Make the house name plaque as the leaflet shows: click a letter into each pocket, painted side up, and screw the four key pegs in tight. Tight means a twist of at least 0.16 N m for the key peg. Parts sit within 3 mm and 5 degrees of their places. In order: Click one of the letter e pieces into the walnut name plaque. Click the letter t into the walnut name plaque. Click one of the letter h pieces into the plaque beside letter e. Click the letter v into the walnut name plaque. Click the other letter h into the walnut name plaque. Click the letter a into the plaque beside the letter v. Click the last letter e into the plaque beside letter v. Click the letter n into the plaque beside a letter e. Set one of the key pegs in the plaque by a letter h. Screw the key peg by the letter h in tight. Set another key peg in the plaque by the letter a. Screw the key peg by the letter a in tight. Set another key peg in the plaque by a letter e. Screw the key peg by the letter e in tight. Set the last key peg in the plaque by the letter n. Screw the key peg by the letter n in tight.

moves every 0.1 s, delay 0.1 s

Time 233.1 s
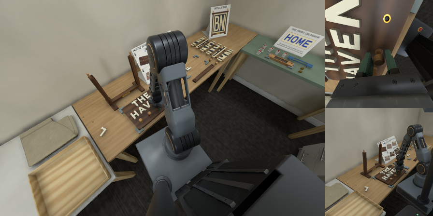C560 R489676354500600501595500468032e501548323 E469560

R500500500500444499500
R500500500500444499500
R500500500500444500500
R500500500500444500500
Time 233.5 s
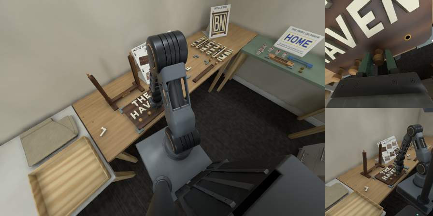C560 R489676353500600501582499557032e501548323 E469560

R500500500500443500500
R500500500500444500500
R500500500500444500500
R500500500500444500500
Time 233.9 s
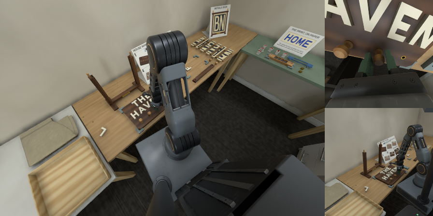C560 R489676354500600501512499599032e501548323 E469560

R500500500500444499500
R500500500500444499500
R500500500500443500500
R500500500500444500500
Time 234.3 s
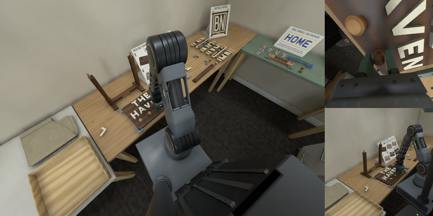C560 R489676353500600501434500576032e501548323 E469560

R500500500500444500500
R500500500500444500500
R500500500500448500500
R500500500500467500500
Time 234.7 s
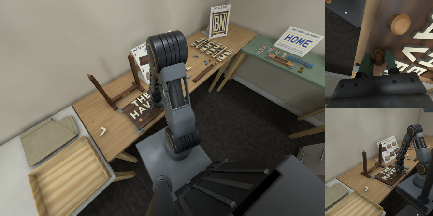C560 R489676353500600501401500513032e501548323 E469560

R500500500500488500500
hold
R500500500500500500468
hold
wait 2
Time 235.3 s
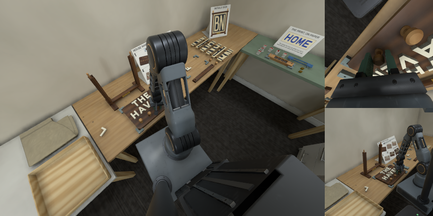C560 R488676353500600501401500483032e501549323 E469560

hold
hold
R500500500500504500500
R500500500500522500500
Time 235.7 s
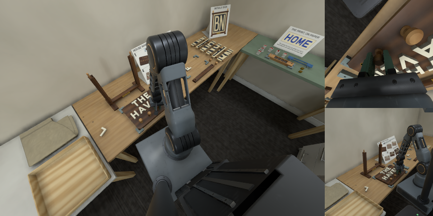C560 R488676353500600501401500484024e501548323 E469560

R500500500500542500500
R500500500500552500500
R500500500500554500500
R500500500500554500500
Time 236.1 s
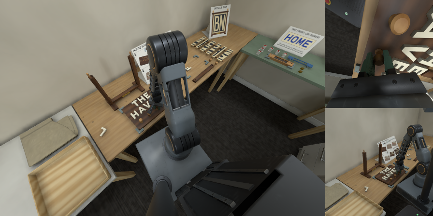C560 R489677353500600501406500534024e501549323 E469560

R500500500500554500500
R500500500500554500500
R500500500500554500500
R500500500500554500500
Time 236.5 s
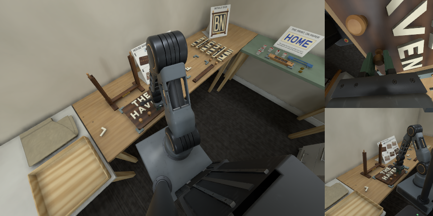C560 R489677353500600500468500595024e501549324 E469560

R500500500500555500500
R500500500500555500500
R500500500500555500500
R500500500500555500500
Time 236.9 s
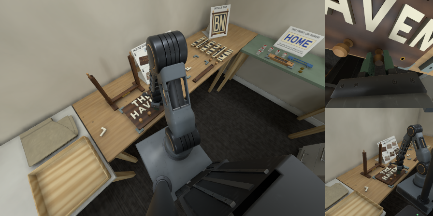C560 R488677353500600500545500589025e501549324 E469560

R500500500500554500500
R500500500500549500500
R500500500500540500500
R500500500500524500500
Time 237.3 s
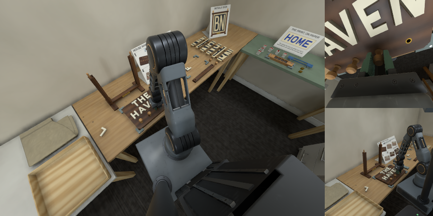C560 R488677354500600500590500543025e501549324 E469560

R500500500500510500500
hold
hold
R500500500500501500514
